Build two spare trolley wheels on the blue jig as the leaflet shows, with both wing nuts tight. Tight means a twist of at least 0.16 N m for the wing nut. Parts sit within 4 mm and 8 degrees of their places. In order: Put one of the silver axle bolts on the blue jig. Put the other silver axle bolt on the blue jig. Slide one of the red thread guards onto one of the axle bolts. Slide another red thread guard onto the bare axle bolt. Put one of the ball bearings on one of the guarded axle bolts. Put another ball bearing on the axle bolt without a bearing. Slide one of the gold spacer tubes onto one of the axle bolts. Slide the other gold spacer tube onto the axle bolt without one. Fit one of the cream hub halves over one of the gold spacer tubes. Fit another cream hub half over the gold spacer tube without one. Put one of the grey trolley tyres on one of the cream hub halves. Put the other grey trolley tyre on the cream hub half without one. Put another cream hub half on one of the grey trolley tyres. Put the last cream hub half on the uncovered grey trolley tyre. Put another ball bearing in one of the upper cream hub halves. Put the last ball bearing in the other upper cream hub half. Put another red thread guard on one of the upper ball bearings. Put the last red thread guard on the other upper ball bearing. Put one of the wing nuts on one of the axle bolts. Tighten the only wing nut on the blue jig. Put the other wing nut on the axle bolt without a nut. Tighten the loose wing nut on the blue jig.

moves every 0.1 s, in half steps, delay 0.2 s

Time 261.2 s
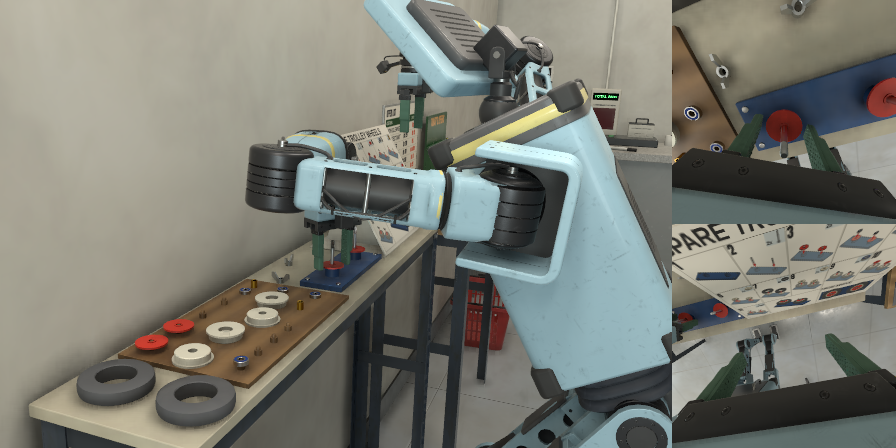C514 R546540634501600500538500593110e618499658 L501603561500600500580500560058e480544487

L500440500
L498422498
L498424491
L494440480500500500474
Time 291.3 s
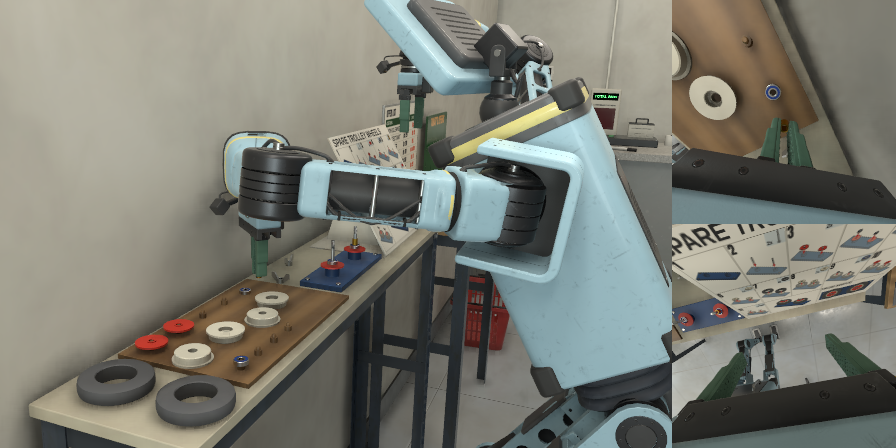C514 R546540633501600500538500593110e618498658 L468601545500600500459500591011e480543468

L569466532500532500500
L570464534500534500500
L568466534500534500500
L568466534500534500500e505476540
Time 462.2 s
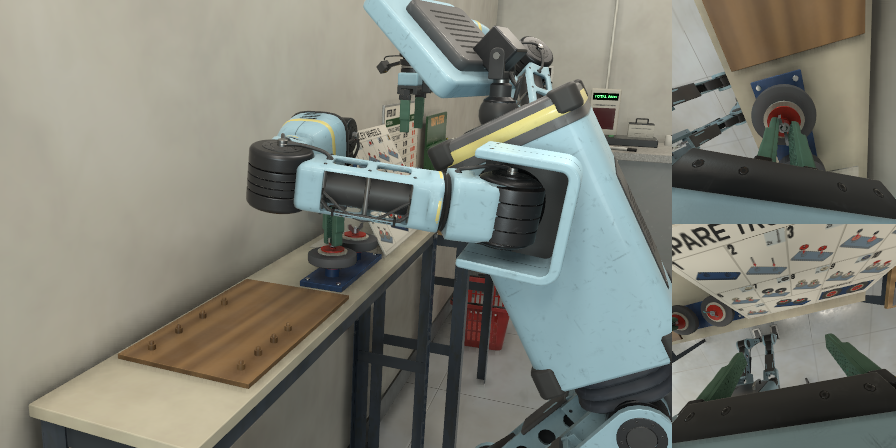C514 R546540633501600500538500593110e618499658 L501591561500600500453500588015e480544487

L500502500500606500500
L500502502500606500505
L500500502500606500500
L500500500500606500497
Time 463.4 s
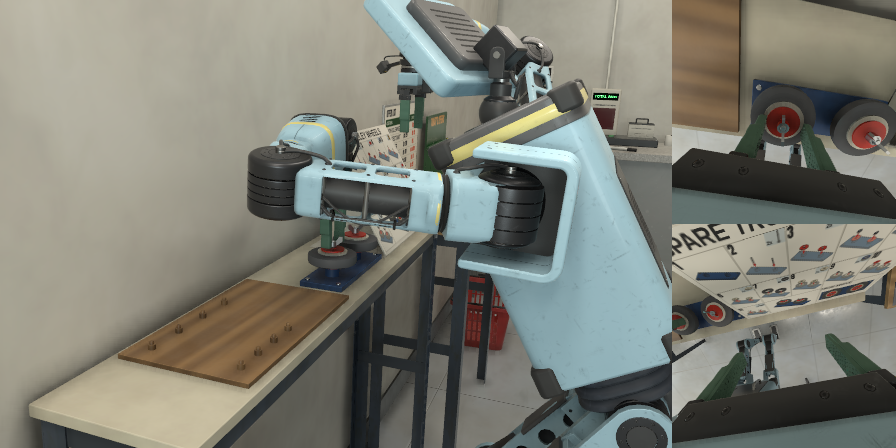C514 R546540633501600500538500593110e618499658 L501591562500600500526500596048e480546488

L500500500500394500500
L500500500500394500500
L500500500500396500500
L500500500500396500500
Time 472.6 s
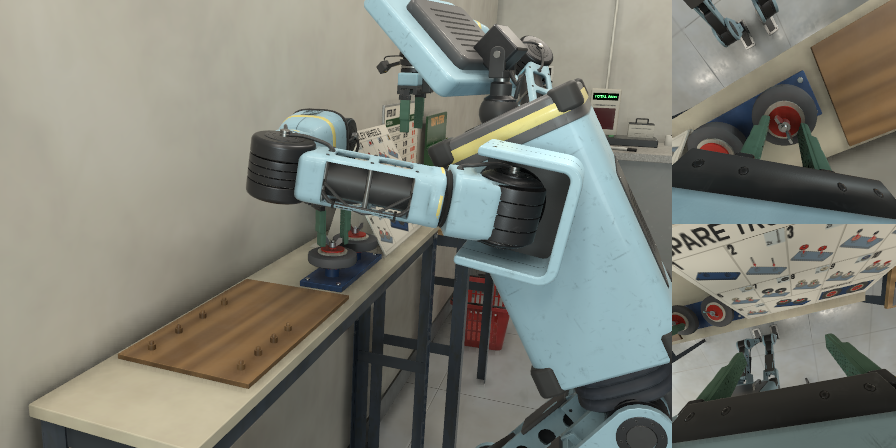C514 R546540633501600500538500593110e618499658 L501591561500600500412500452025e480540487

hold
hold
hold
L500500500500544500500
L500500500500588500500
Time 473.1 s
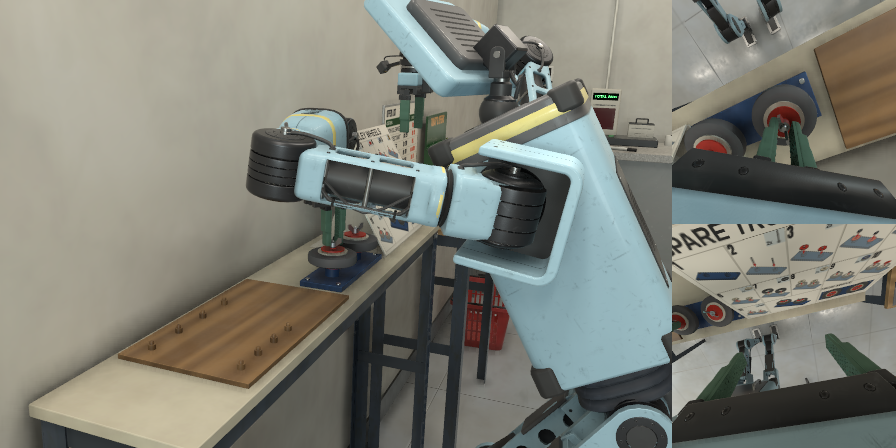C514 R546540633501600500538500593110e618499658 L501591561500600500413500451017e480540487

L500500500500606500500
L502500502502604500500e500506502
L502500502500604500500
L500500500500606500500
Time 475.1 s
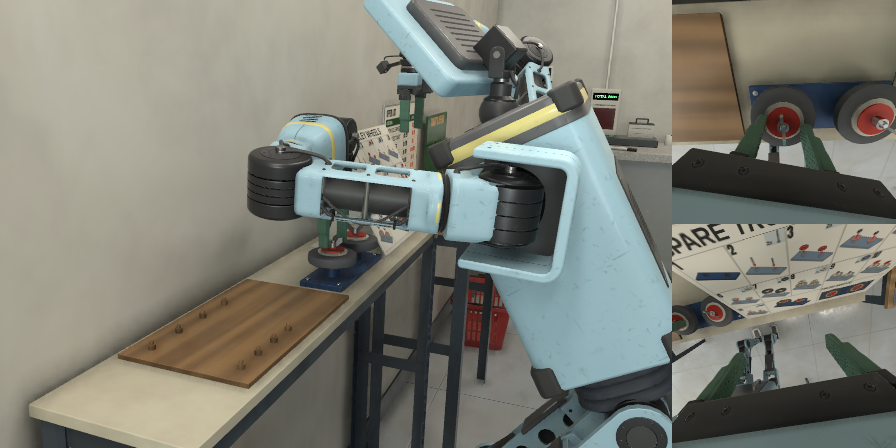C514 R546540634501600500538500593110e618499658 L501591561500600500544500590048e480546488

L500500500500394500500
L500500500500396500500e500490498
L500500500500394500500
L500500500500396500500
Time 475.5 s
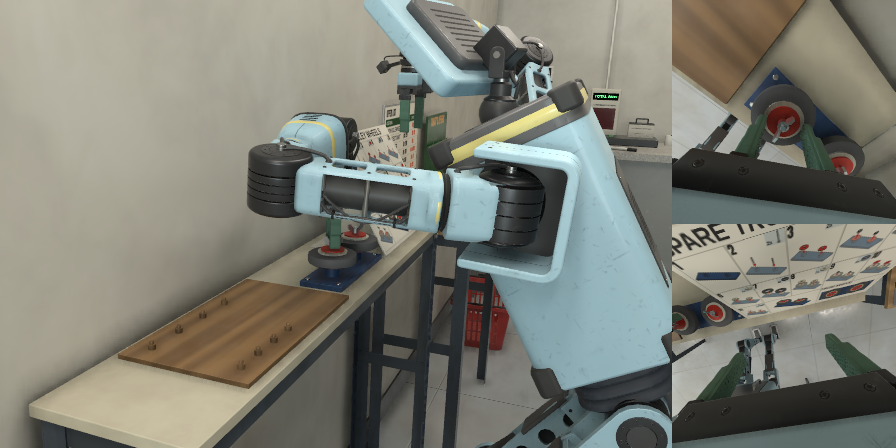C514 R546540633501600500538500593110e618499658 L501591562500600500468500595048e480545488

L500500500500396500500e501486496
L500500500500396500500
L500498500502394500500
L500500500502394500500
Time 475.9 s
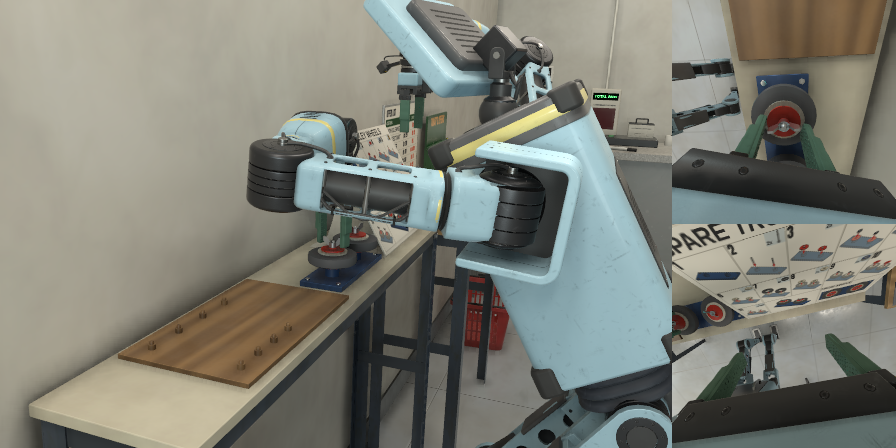C514 R546540633501600500538500593110e618499658 L501591562500600500416500554048e480543488

L500500500500394500500
L500500500500402500469e502486500
L500500500500436500500
L500500500500474500500
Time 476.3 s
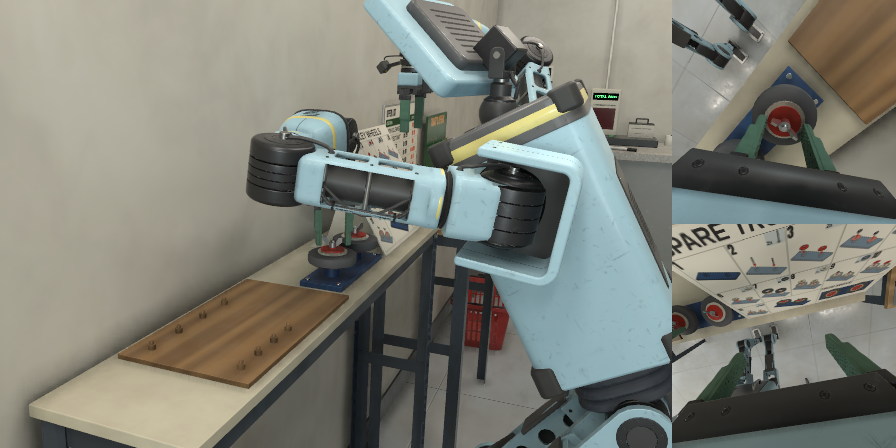C514 R546540633501600500538500593110e618499658 L501591561500600500402500479048e480541487

hold
L500500500500500500497
hold
hold
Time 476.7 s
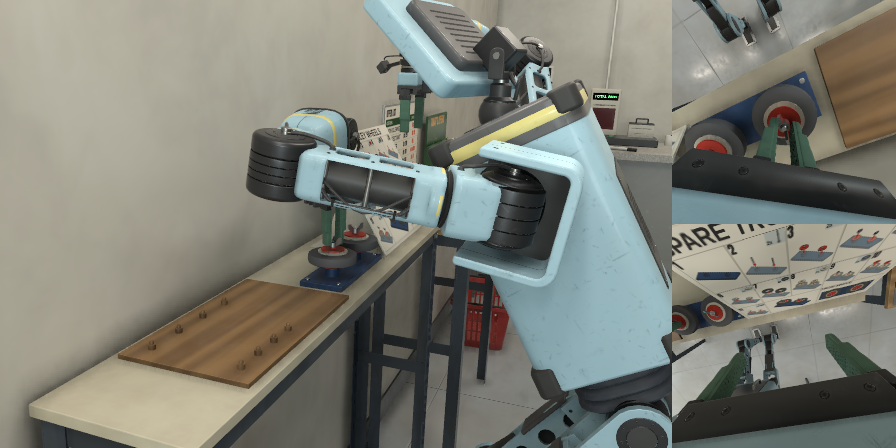C514 R546540633501600500538500593110e618499658 L501591561499600500413500451016e480540487

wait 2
L500500500500542500500
L500500500500584500504
L500500500500600500500
L500500500500602500497e500508502
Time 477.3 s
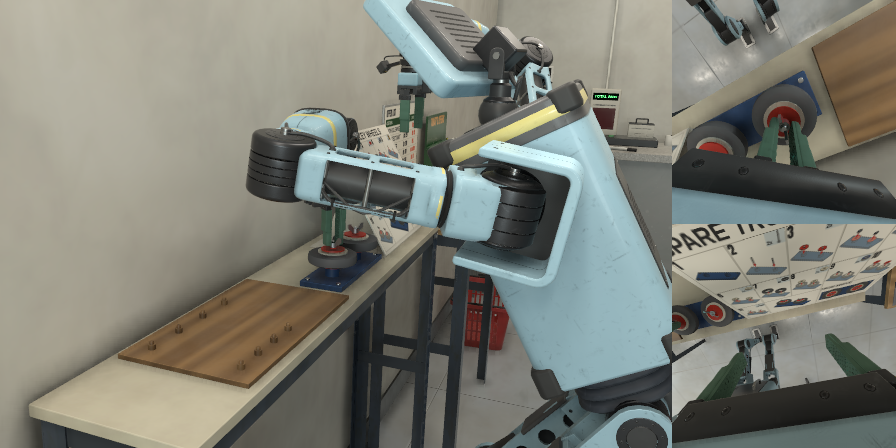C514 R546540633501600500538500593110e618499658 L501591561499600500404500471017e480541487

L500500500500602500500
L500500500500602500500
L500500500500602500500
L500500502500604500500
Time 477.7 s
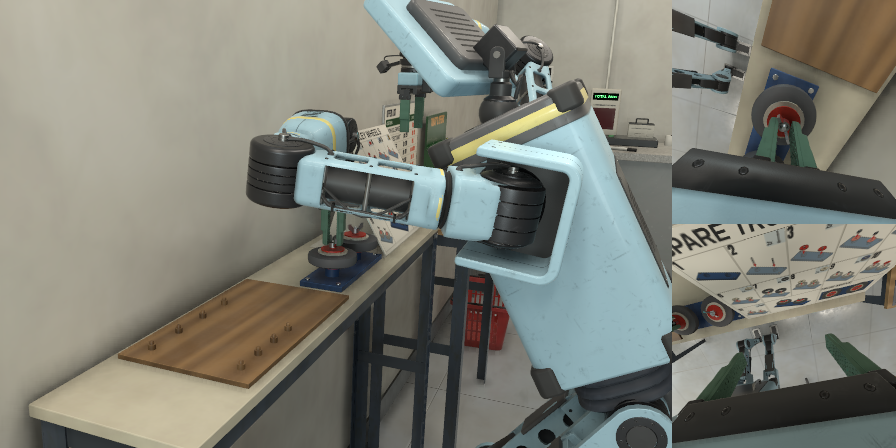C514 R546540633501600500538500593110e618499658 L501591561500600500410500544017e480543487

L500500500500602500500e500506502
L500500500500602500500
L500500500500602500500
L500500500500602500500
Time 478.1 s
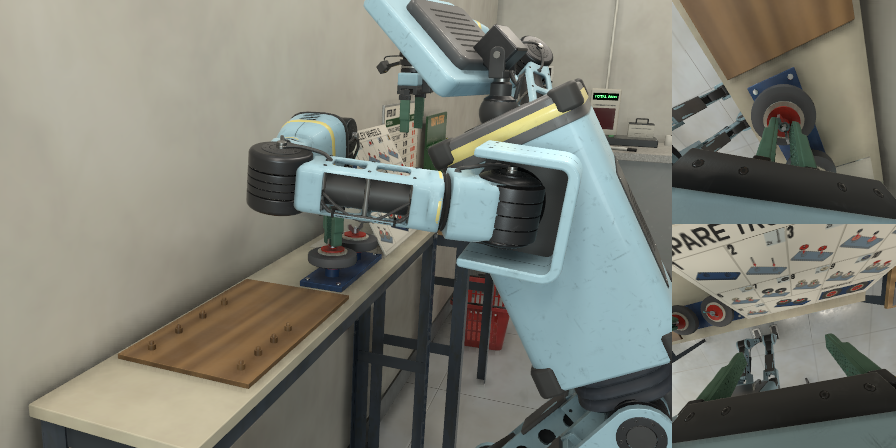C514 R546540633501600500538500593110e618499658 L501591561500600500456500590017e480545487

L500500500500602500500
L500500500500588502531e501500504
L500500502500516500500
L500500500500440500500
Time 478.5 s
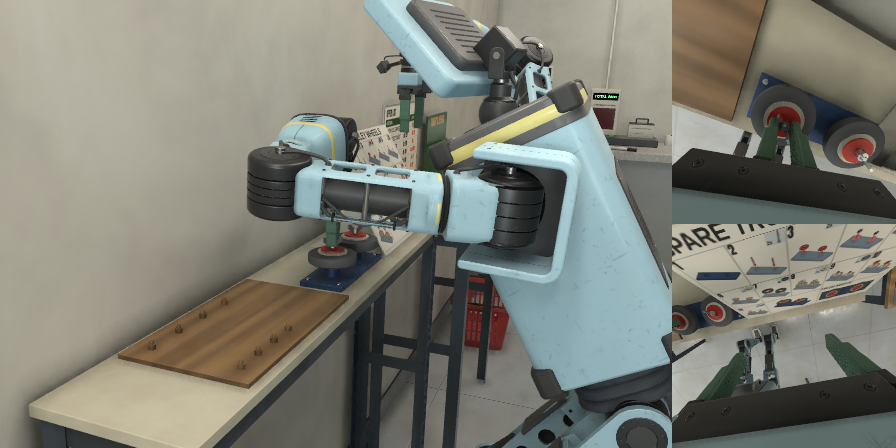C514 R546540633501600500538500593110e618499658 L501591561500600500538500592019e480547488

L500502500500404500500
L500500500500394500500
L500500500500394500500e500488498
L500500500500394500500
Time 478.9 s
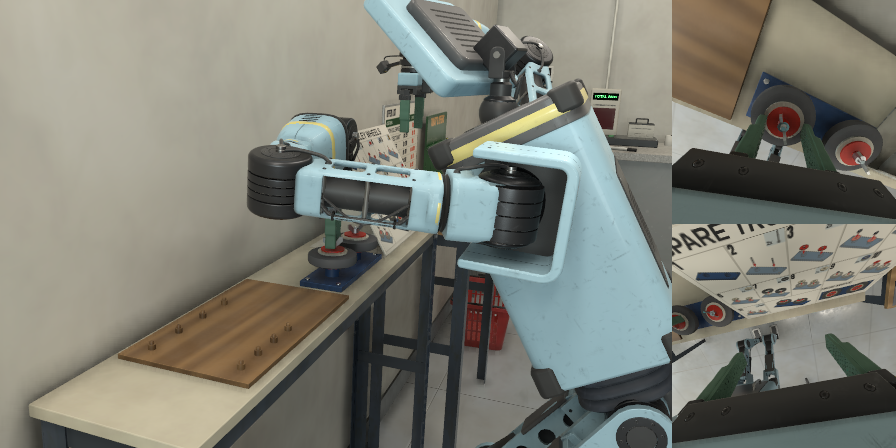C514 R546540633501600500538500593110e618499658 L501591562500600500498500600048e480546488

L500500500500396500500
L500500500500396500500
L500500500500394500500e501486496
L500500500500394500500
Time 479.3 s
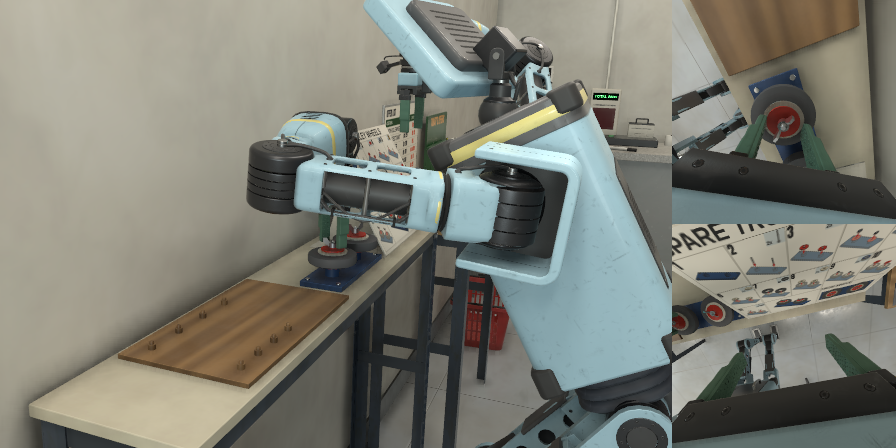C514 R546540633501600500538500593110e618499658 L501591562500600500435500576048e480544488

L500498500502394500500
L500500500502396500500
L500500500500396500500
L500500500500394498500e502484498
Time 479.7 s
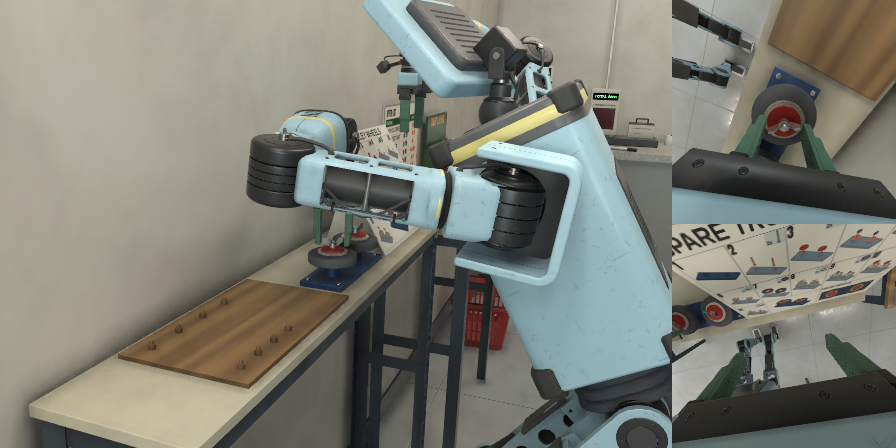C514 R546540634501600500538500593110e618499658 L501591562500600500400500498048e480541487

L500500500500394500500
L500500500500402500469
L502500500500436500500
L500498500500474500500
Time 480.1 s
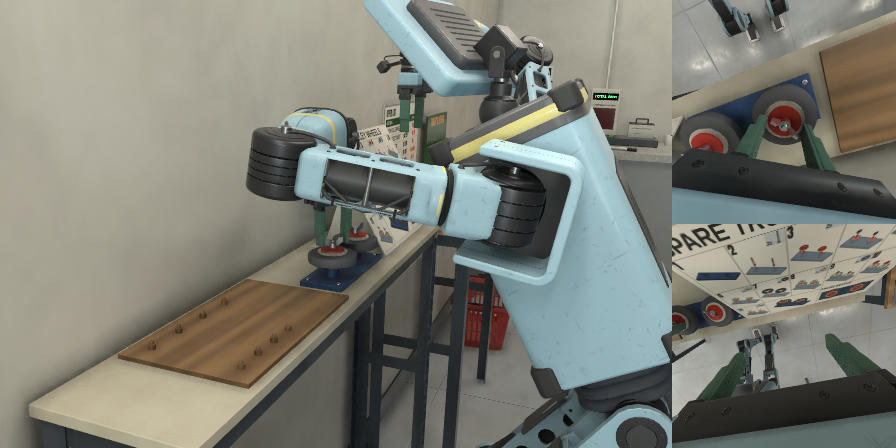C514 R546540634501600500538500593110e618498658 L501591561500600500423500436048e481539487

hold
hold
L500500500500516500500
L500500500500532500500
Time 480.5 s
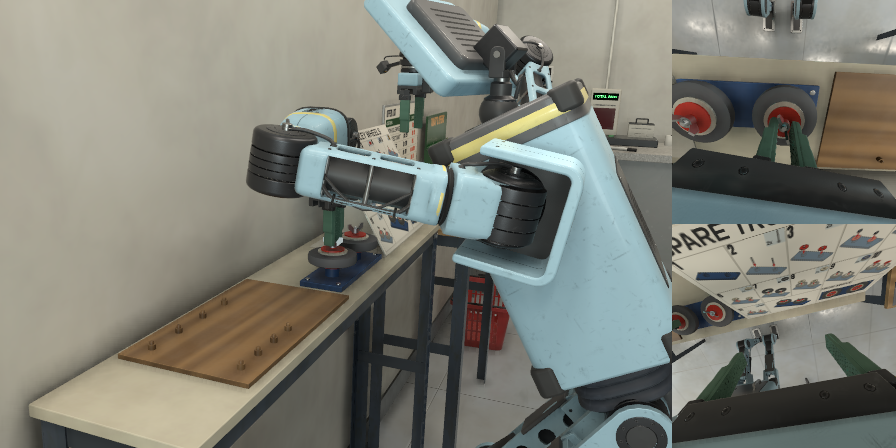C514 R546540633501600500538500593110e618499658 L501591561500600500446500416017e481538487

L500500502500538500497
L500500502500538500509
L500500500500538500500
L500500500500538500500
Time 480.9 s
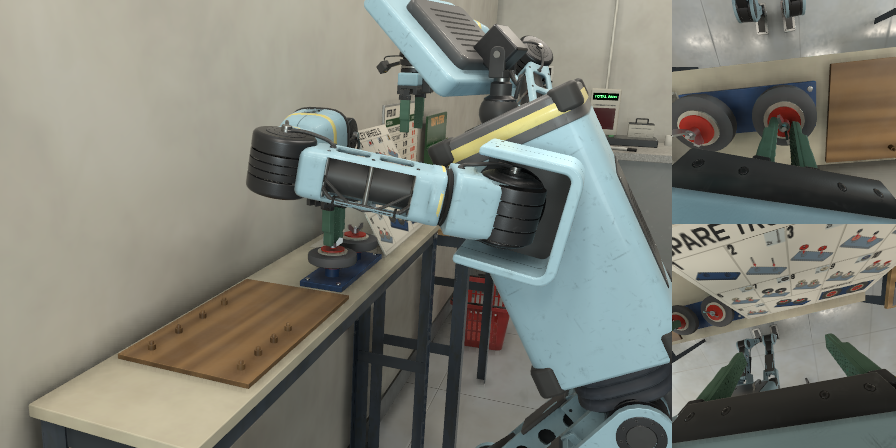C514 R546540633501600500538500593110e618499658 L501591562500600500429500430015e480539487

L500500500500538500500
L500500500502536500500
L500500500502536500500
L500500500500536500500e500500500
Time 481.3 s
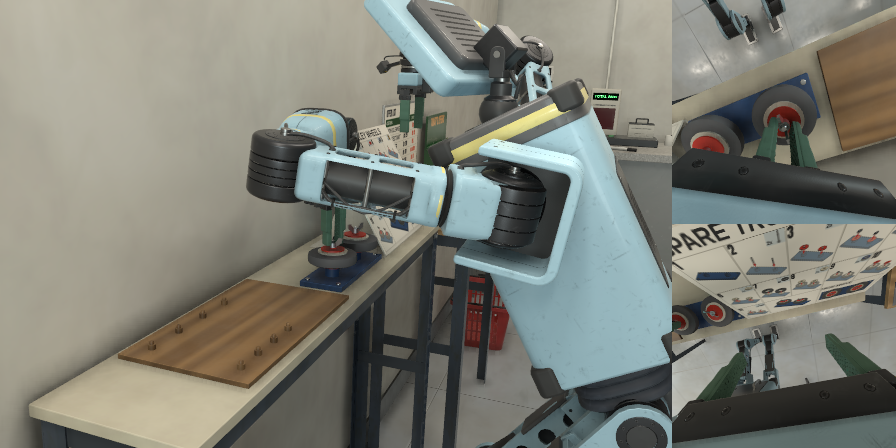C514 R546540633501600500538500593110e618499658 L501591561500600500414500449017e480540487

L500500502500528500500
L500500502500520500500
L500500502500514500500
L502500500500514500500
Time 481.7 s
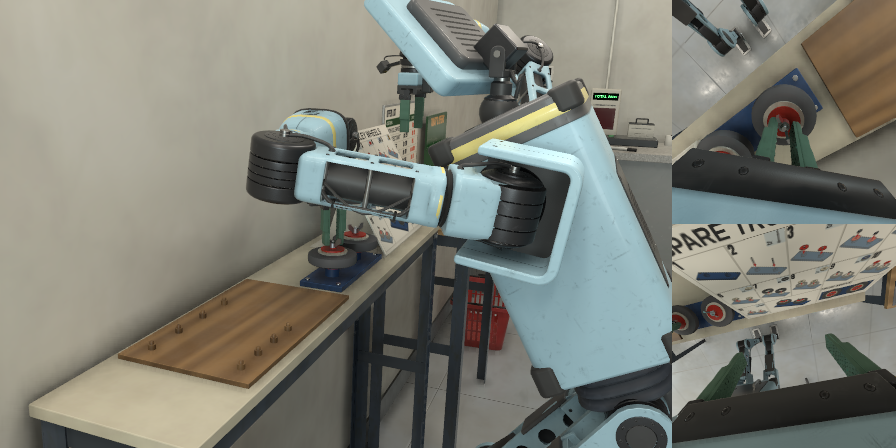C514 R546540633501600500538500593110e618498658 L501591561500600500404500471018e480540487

L502500500500514500500
L500500500500498500500
hold
hold
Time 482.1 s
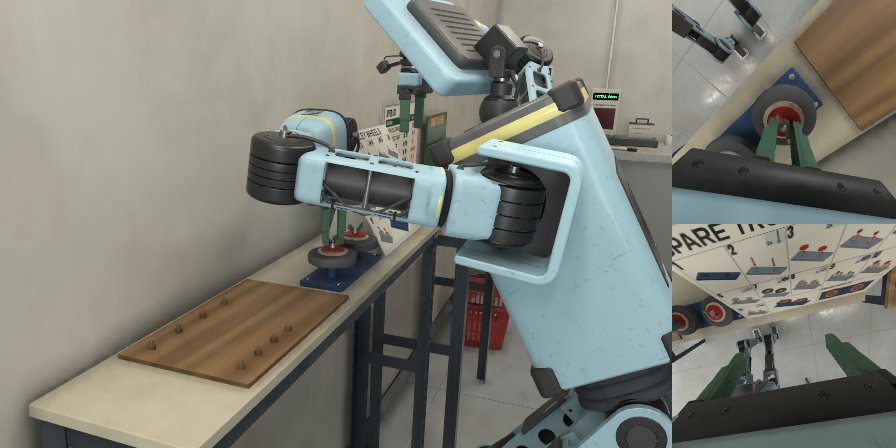C514 R546540633501600500538500593110e618498658 L501591561500600500402499480018e480541487

hold
hold
L500500500500502500530
hold
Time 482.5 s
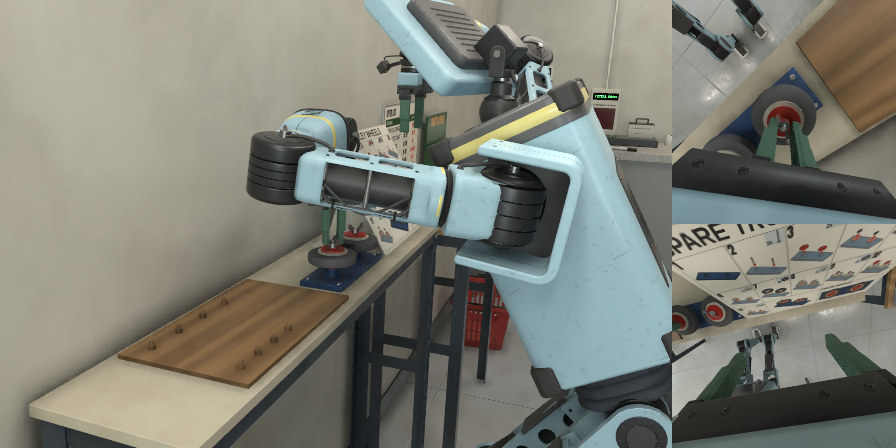C514 R546540633501600500538500593110e618498658 L501591561500600500403499477018e480541487

hold
hold
hold
hold
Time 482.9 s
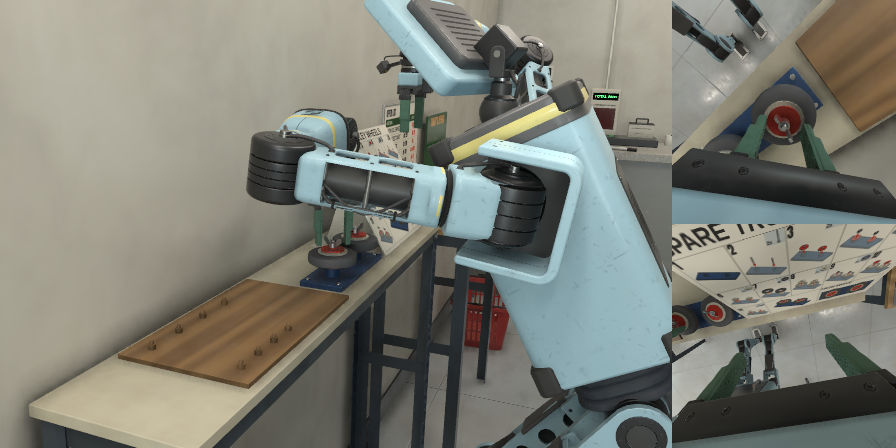C514 R546540634501600500538500593110e618498658 L501591561499600500403499477048e480541487

L500484500
L502466498
L512442491
L525424479500500500532
L543422465
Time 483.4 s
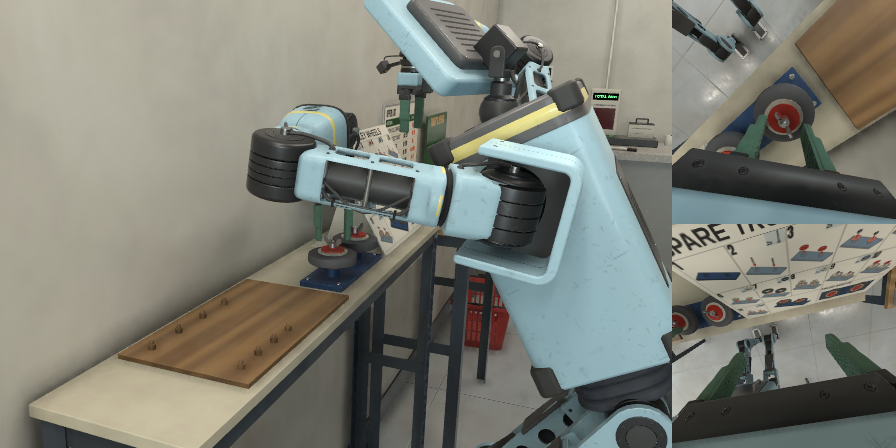C514 R546540634501600500538500593110e618498658 L501587561500600500403500478048e481539487

L551436456
L544454461
L529470474
L513486489
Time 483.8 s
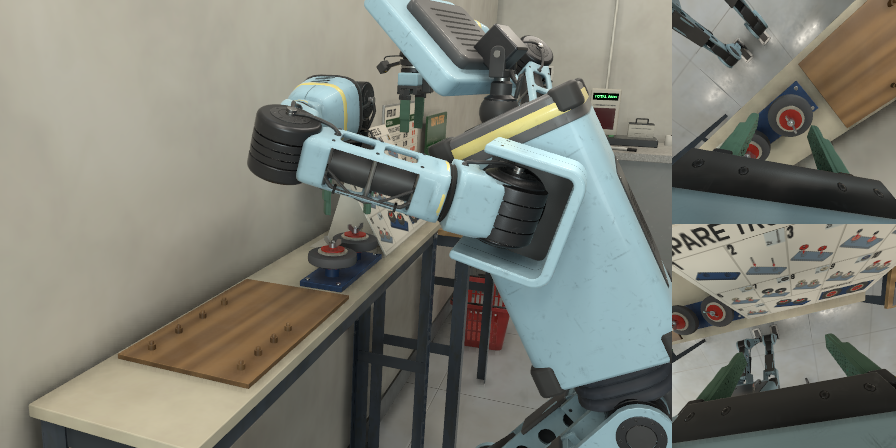C514 R546540633501600500538500593110e618498658 L509572555499600500403499478076e482531484

hold
hold
hold
hold
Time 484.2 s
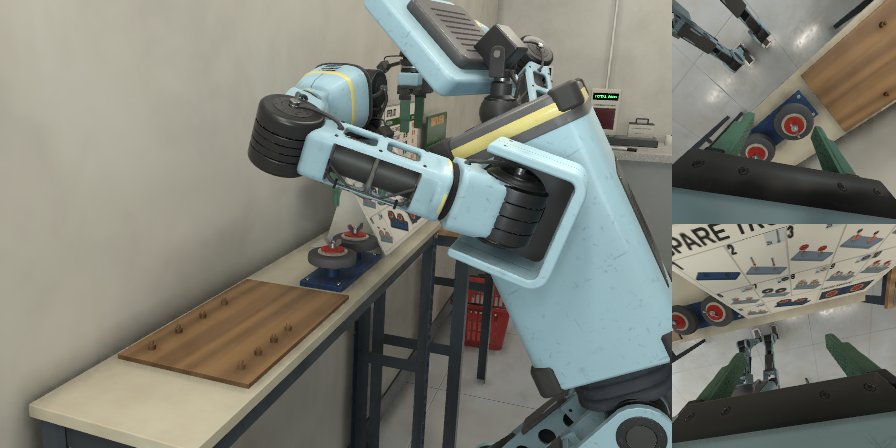C514 R546540634501600500538500593110e618498658 L513568551499600500403499477080e482528482

hold
hold
hold
hold
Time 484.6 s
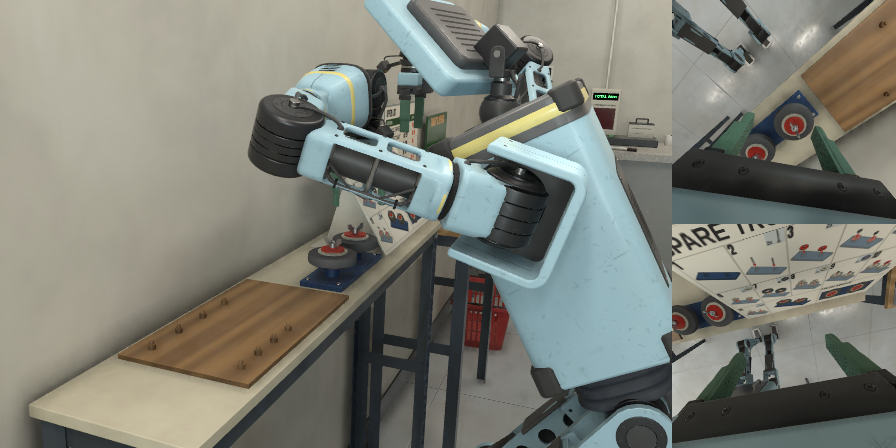C514 R546540633501600500538500593110e618498658 L513568551499600500403499477080e482528482

hold
hold
hold
hold
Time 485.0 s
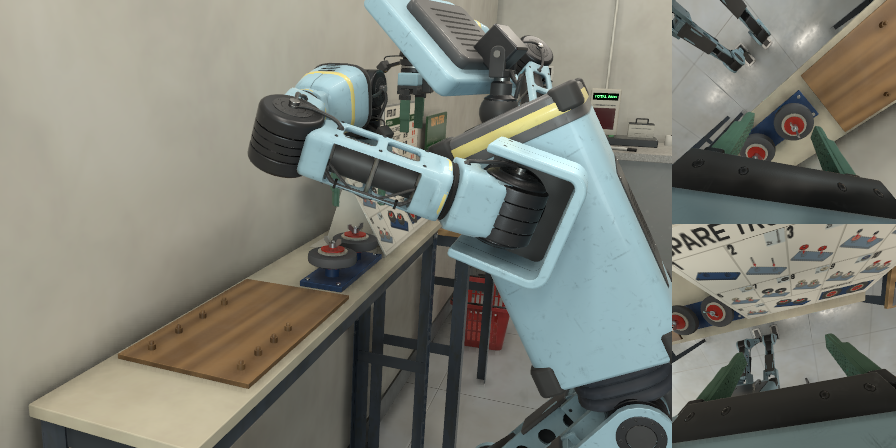C514 R546540634501600500538500593110e618498658 L513568551499600500403499477080e482528482

done
